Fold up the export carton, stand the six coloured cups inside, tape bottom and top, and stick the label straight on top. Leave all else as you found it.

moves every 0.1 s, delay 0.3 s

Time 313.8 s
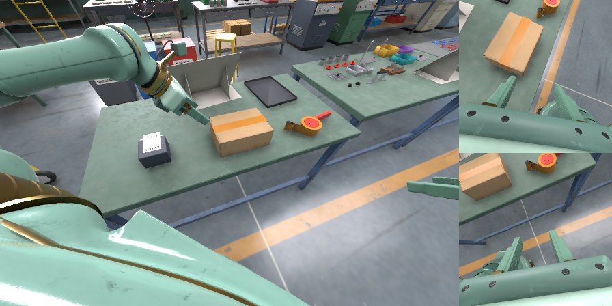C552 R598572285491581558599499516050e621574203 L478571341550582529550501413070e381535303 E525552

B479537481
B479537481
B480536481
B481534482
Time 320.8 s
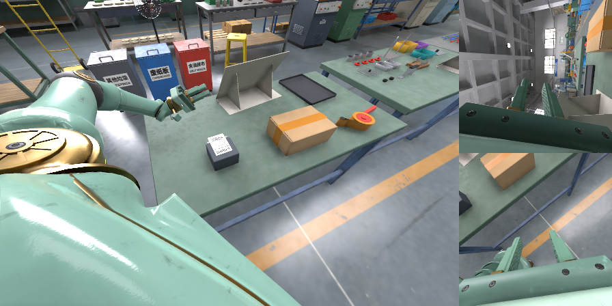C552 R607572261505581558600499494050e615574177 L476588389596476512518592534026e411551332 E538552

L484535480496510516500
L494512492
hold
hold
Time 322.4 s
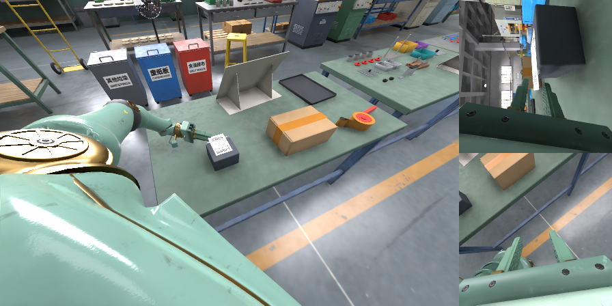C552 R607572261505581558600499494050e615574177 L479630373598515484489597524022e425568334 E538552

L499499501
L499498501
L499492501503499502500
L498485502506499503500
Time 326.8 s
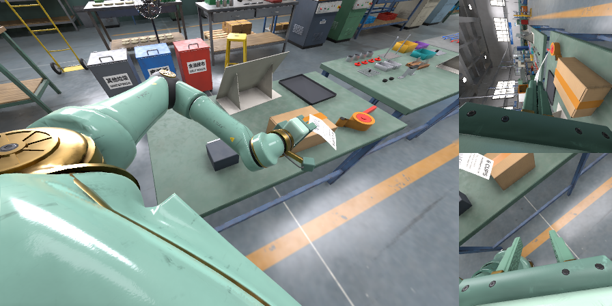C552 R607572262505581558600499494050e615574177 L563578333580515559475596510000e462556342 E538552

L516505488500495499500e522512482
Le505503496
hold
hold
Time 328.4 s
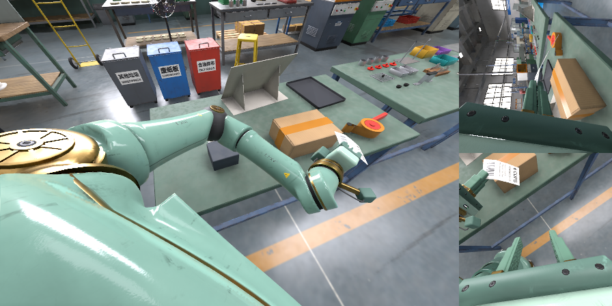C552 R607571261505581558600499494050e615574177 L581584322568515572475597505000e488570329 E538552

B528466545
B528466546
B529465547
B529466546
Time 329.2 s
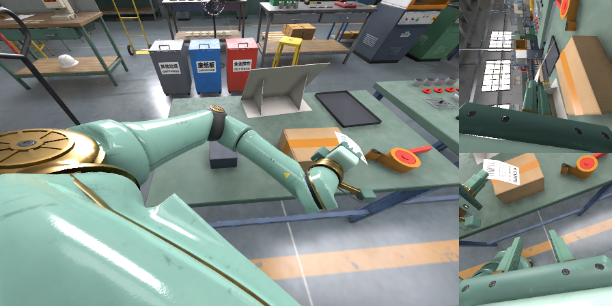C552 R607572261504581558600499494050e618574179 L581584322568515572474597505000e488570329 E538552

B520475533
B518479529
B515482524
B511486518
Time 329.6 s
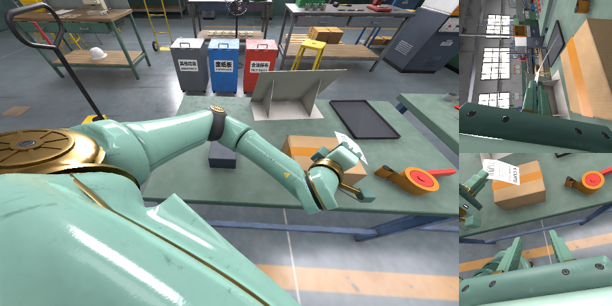C552 R607572261504581558600499494050e616574178 L581584322568515572474597505000e488570328 E538552

B508490513
B504495507
hold
hold
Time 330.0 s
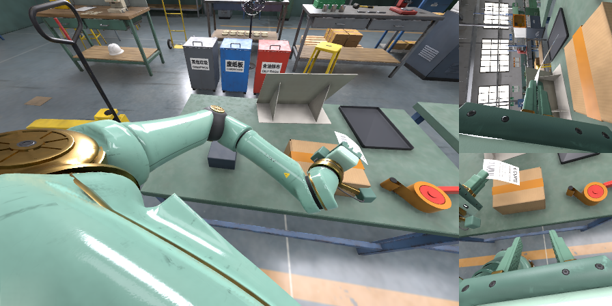C552 R607572261504581558600499494050e615574177 L581584322568515572474597505000e488570328 E538552

hold
hold
E499500
E485500
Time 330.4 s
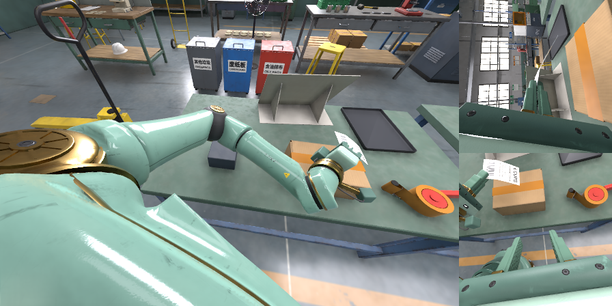C552 R607571261505581558600499494050e615574177 L581584322568515572474597505000e488570328 E538552

E456500
E422500
E395500
E381500
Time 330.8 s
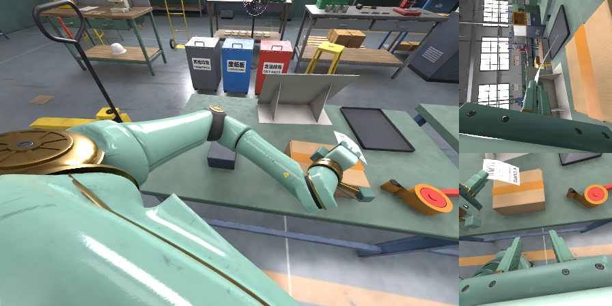C552 R607572263504581558600499495050e615574179 L580584323567515573474597504000e487570328 E538552

E385500
E406500
E441500
hold
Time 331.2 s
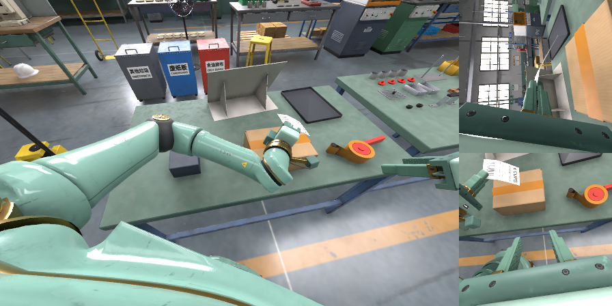C552 R581572307477581554591499541050e626574236 L530584349528515595475597492000e444570312 E511552

hold
hold
hold
hold
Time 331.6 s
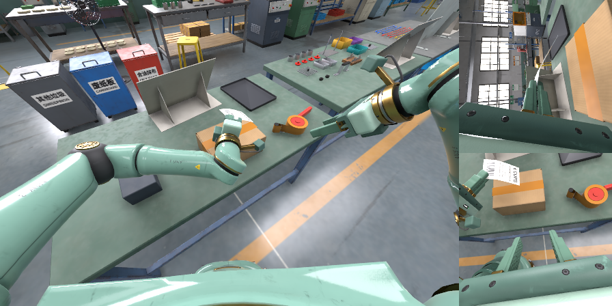C552 R559572325464581546578499563050e621574268 L499584353502515599478597486000e425570295 E496552

hold
R490511517497501497476 L499520499
R480522534493502495500e473504536 L499540498
R476525541491502494500e465506540 L499548499
R477524540492503494500e463504537 L499545498
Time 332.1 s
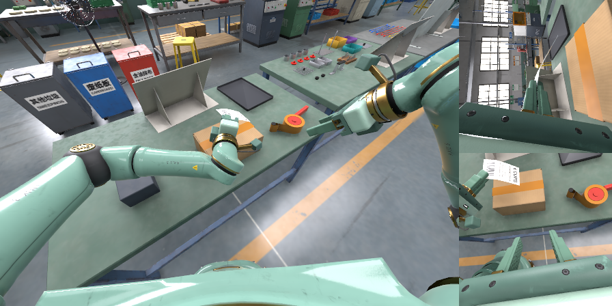C552 R556574329465583544578499563036e618574273 L497587353501514599478597486000e424571294 E495552

R478523537493503494500e462502533 L500534497
R477522536493503494500e460501530 L501525498
R476522537493502494500e457499528 L501522500
R477523536493502494500e455497525 L500522500
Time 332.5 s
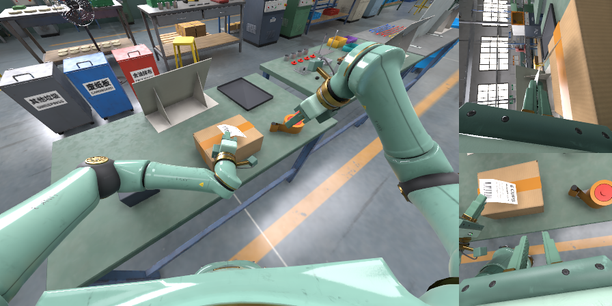C552 R547583344474590535580500561026e607575285 L497605352501514599478597486000e426577291 E495552

R478523537492503494500e452494524 L501523499
R478522538493503494500 L501521499
R478522537493503494500 L500513499
R479521534494502494500
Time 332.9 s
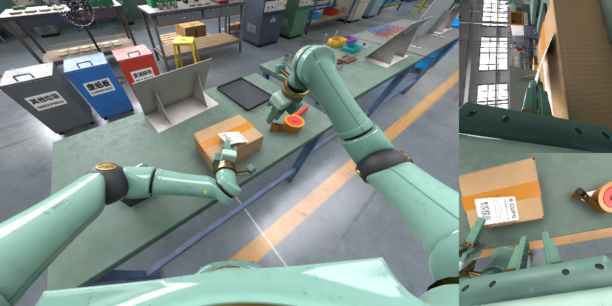C552 R537593361483596524581500558026e588575298 L497615352501514599478597486000e429581289 E495552

R487513521497501496500
R496503507500501498500
hold
hold
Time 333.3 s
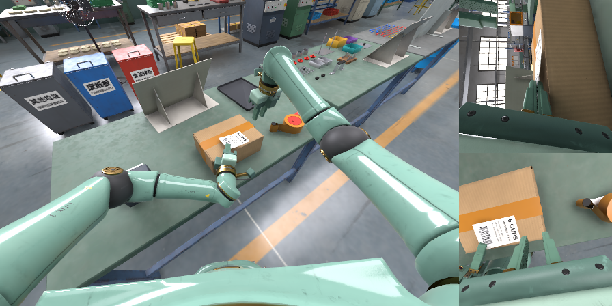C552 R527603376493599512583500555026e563565308 L498620352501515599478597486000e431583287 E495552

L500500500
hold
R500500500
R499500500
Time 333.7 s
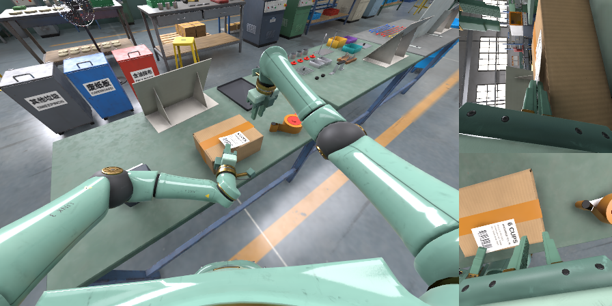C552 R527603377493599513584499555026e562565308 L497620352501515599478597486000e431583288 E495552

hold
hold
hold
R484508489
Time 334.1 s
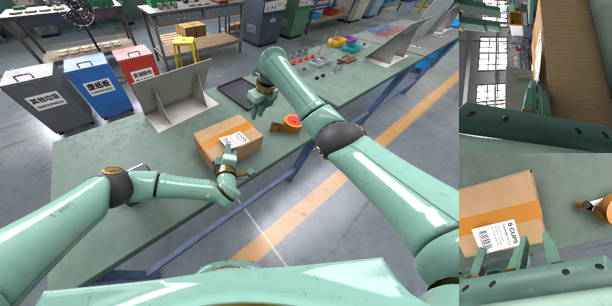C552 R527603377493599513584499555026e562565308 L497620352501515599478597486000e431583288 E495552

R468516479
R462518475
R464518476
R473524482
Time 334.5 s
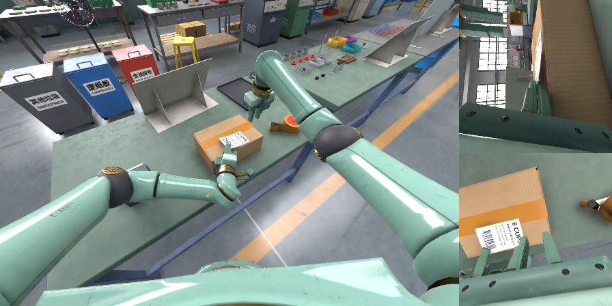C552 R520607372493599513584498555026e560569306 L497620352501515599478597486000e431583288 E495552

R485529489
R493524494 L500499500
R499514498 L500498500500500500514
R500509499 L500497499500500500509
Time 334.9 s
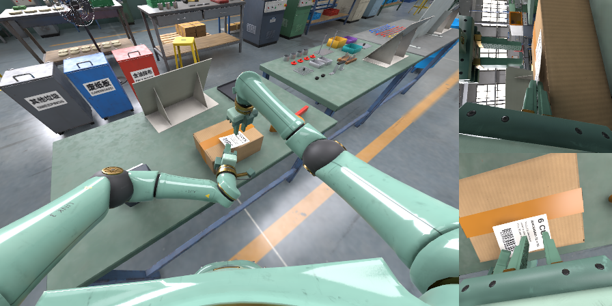C552 R508617365493599513584498555026e556576303 L498620352501515599478597486000e431583288 E495552

R501507500 L499497499
R500504500
R500503500
R500503500 L500499500
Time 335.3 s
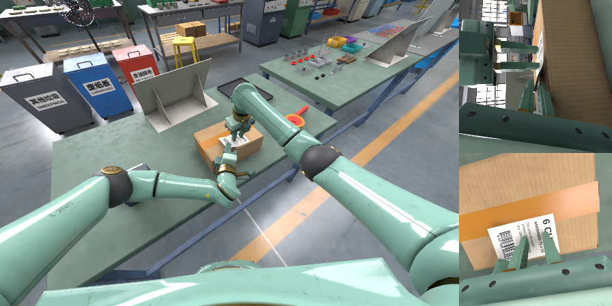C552 R508623364493599513584499555026e555578301 L497619352501515599478597486008e431582288 E495552

R500504500
R500505500
hold
hold
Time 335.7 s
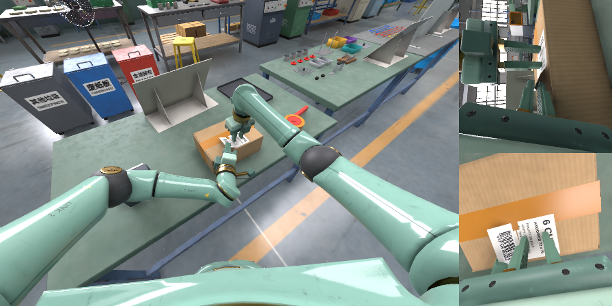C552 R508623364493599513584499555026e555578302 L497619352501515599478597486008e431582288 E495552

hold
hold
L500500501
hold
L500500501
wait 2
L499499488
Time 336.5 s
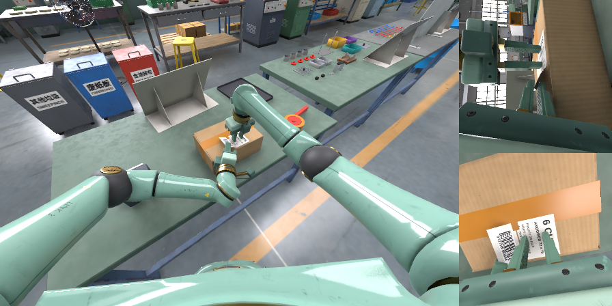C552 R508623364493599513584499555026e555578302 L497619352501515599478597486008e431582288 E495552

L499497475e494508494
L498496470e493509492
L498493471500500500532e492510490
L492485467e486510489
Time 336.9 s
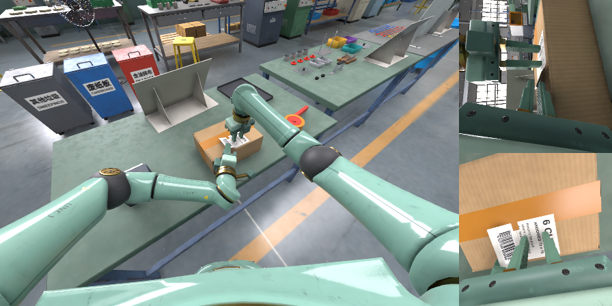C552 R508623364493599513584499555026e555578302 L497618347501515599478597486008e429584287 E495552

L486477463e480510487
L482473462e478509485
L482473465501499500500e481508485
L488482479
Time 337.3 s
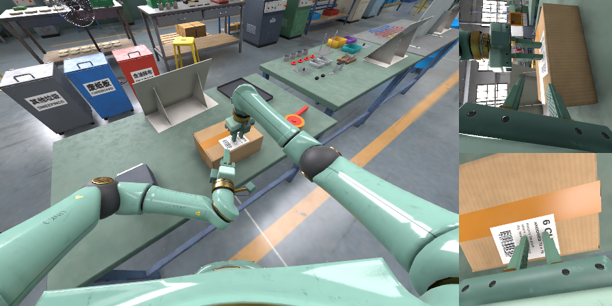C552 R508623364493599513584499555026e555578302 L494611332502515599478596485040e422588282 E495552

hold
hold
hold
R499497498 L500500500
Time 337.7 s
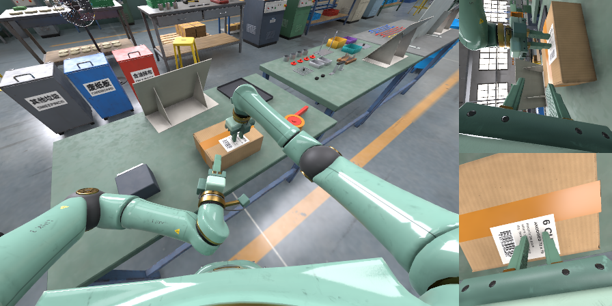C552 R508623365493599513584499555026e555578302 L489604322501515599478597486040e417590278 E495552

R497490495
R491487492
R485490490
R482497489500499500500
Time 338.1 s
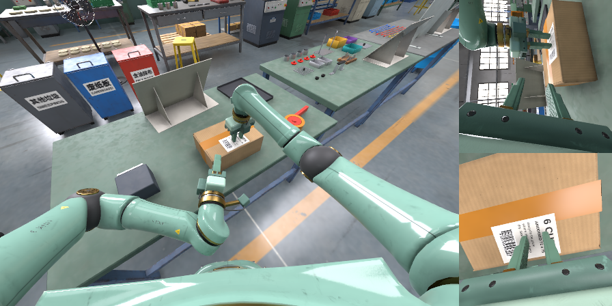C552 R507621363493599513584499555026e555578301 L489604322501515599478597486040e417590277 E495552

R484503491
R490508494
R495510496
R498508498
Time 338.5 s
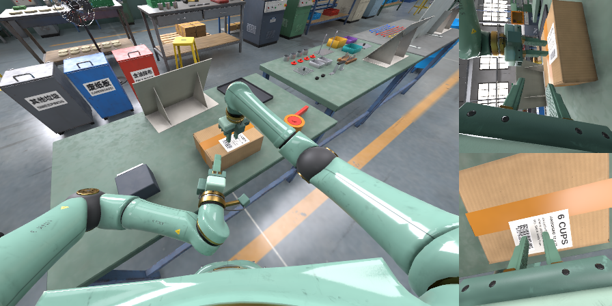C552 R500620359493599513583498555026e552579301 L489604322501515599478597486040e417590277 E495552

R500505499
R501504499
R501505499
hold
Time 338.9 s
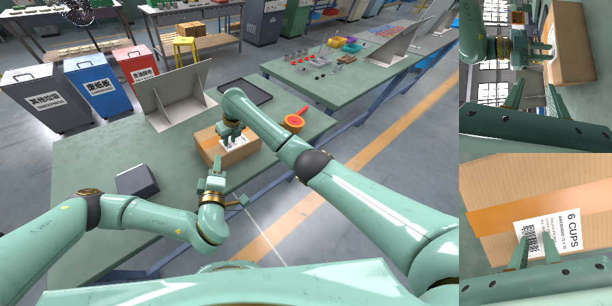C552 R499623358493599513583498555026e551580300 L489604322501515599478597486040e417590277 E495552

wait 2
R501501499500500500524
R505485500
R510466501
R518457503
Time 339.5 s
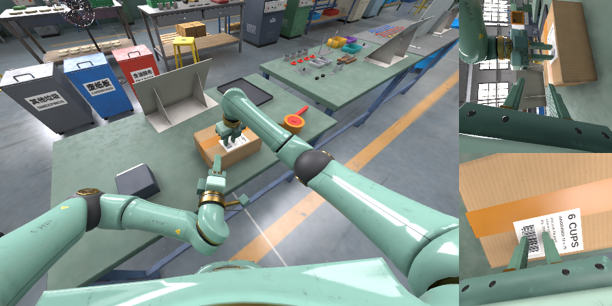C552 R499623358493599514583498556033e552580300 L489604322501515599478597486040e417590277 E495552

R525458503
R528460504
R530460504
R530460503e528474511
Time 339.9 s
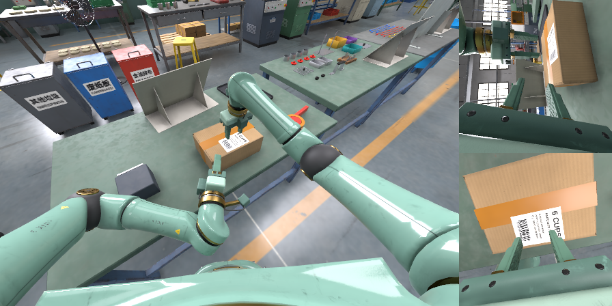C552 R506607359493599514583499556050e557576303 L489604322501515599478597486040e417590277 E495552

R529464502e530471510
R520477501
hold
hold
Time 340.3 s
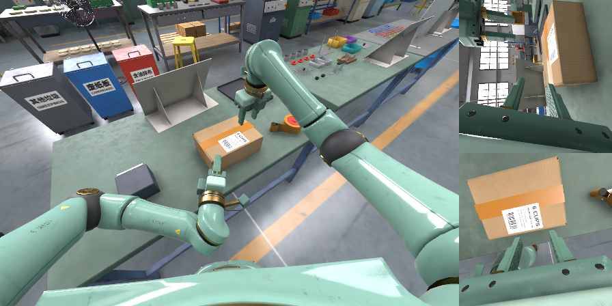C552 R519590361493599514583498556050e569566307 L489604322501515599478597486040e417590277 E495552

hold
hold
hold
R500499499
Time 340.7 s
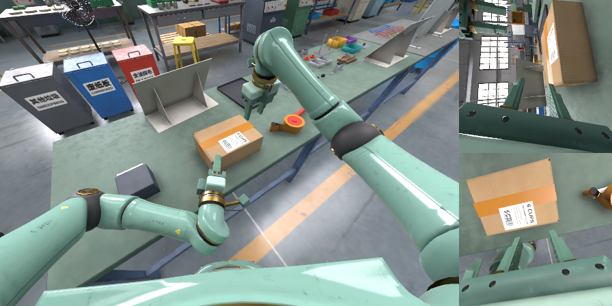C552 R521589361493599513583499556050e571565307 L489604322501515599478597486040e417590277 E495552

hold
hold
hold
hold
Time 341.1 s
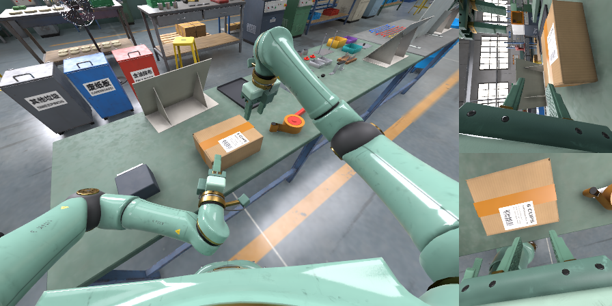C552 R521589361493599513583499555050e571564307 L489604322501515599478597486040e417590277 E495552

hold
hold
hold
hold
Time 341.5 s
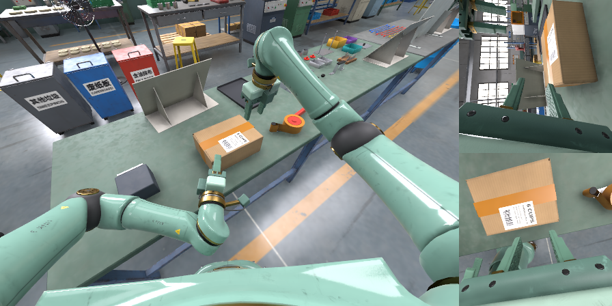C552 R521589361493599513583499555050e571564308 L489604322501515599478597486040e417590277 E495552

done
